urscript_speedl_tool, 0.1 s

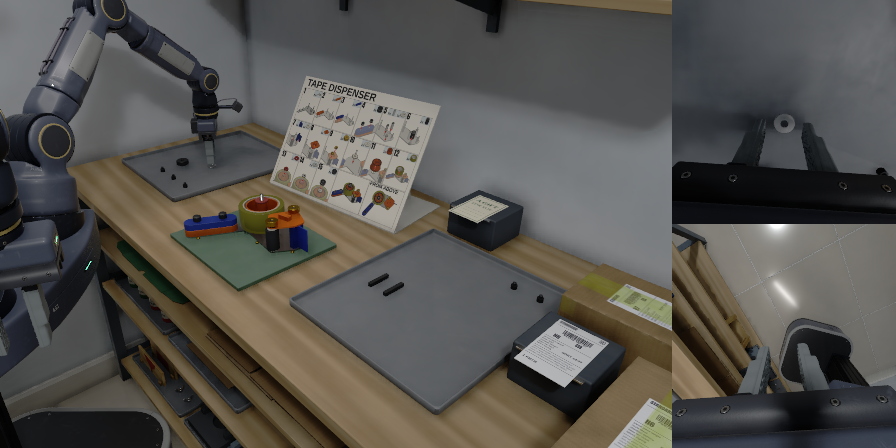R -329 376 447, 0 100 0, -94 0 -34, 30. L -359 576 1474, -1 100 0, 15 0 -99, 40. Base. Camera 607, 0 47 88, 100 0 0

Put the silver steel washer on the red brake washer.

speedl(in_tool([0.000, 0.000, 0.000, 0.00, 0.00, 0.00]), a=5) # right
rq_move(186) # right
speedl(in_tool([-0.007, -0.001, 0.011, 0.00, 0.00, 0.00]), a=5) # left
rq_move(162) # left
set_base([0.000, 0.000, 0.00])
